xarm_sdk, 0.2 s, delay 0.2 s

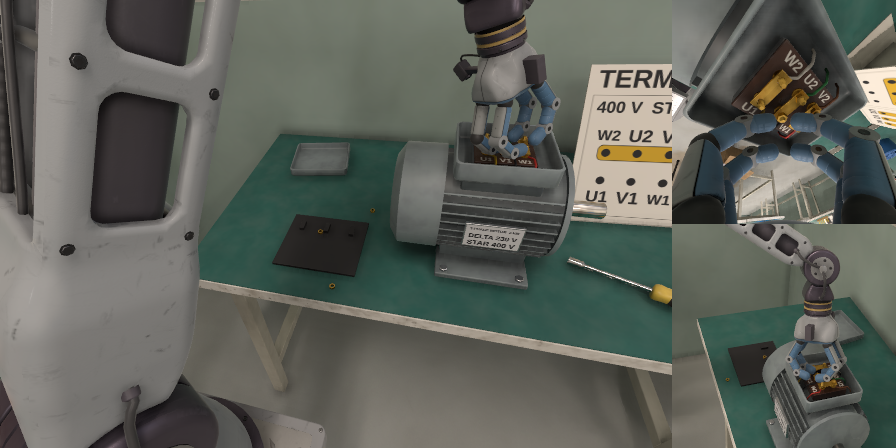R 794 -341 235, -6 -36 -93, 72 -66 20, 13, tips 19 -15 131, 18 14 131, -18 14 131, -18 -14 131. Base. Camera 275 -215 535, 70 23 -68, 25 -96 -7
arm.set_servo_cartesian([794.1, -340.6, 235.3, 167.8, 17.5, 44.0])
arm.set_gripper_position(88)
arm.move_thumb(18.6, -14.6, 130.8)
arm.move_index(18.4, 14.5, 130.6)
arm.move_middle(-18.4, 14.2, 130.5)
arm.move_ring(-18.4, -14.0, 130.7)
base.move(0.0, 0.0, 0.0)

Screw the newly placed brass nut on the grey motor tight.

arm.set_servo_cartesian([805.8, -345.9, 236.0, 167.1, 17.5, 84.8])
arm.set_gripper_position(90)
arm.move_thumb(18.6, -15.2, 130.8)
arm.move_index(18.4, 14.6, 130.6)
arm.move_middle(-18.4, 14.0, 130.8)
arm.move_ring(-18.4, -14.2, 130.9)
base.move(0.1, 0.0, 0.0)
